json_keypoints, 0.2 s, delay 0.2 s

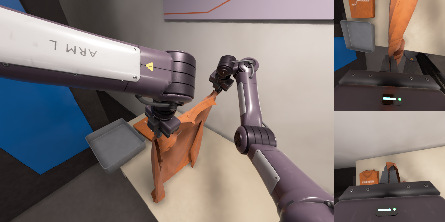R 713 -404 525, 49 -28 -83, -77 -59 -25, 3. L 429 -32 525, 22 14 -97, -77 -58 -26, 3. Base. Head -8 38. Camera 133 -25 860, 78 -11 -62, -14 -99 -1
{"right": {"points": [655.2, -371.0, 624.5, 722.1, -397.4, 527.8, 704.7, -410.7, 522.1]}, "left": {"points": [402.9, -49.2, 641.0, 420.3, -39.0, 522.2, 437.9, -25.8, 528.1]}, "base": [0.0, 0.0, 0.000], "head": [-0.141, 0.663]}

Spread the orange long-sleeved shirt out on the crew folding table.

{"right": {"points": [655.8, -370.5, 625.2, 723.6, -396.9, 529.0, 705.1, -411.0, 522.9]}, "left": {"points": [403.3, -47.3, 640.9, 421.1, -36.3, 522.3, 437.3, -24.0, 527.7]}, "base": [-0.3, -0.1, 0.000]}
